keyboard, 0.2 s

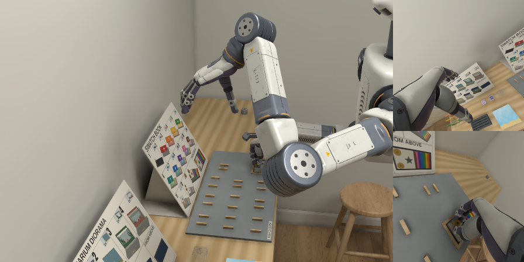R 225 967 1753, -1 100 0, -28 0 96, 9, tips 13 34 124, 23 57 124, 6 59 125, -10 43 56, -22 41 51. L 26 466 1131, 0 100 0, 98 0 -19, 96, tips 15 12 123, 21 -106 124, 4 -106 125, -13 -107 122, -28 -104 102. Base. Camera 1015, -1 42 91, 100 2 0

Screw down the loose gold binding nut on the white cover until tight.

R> a1 e24 x9
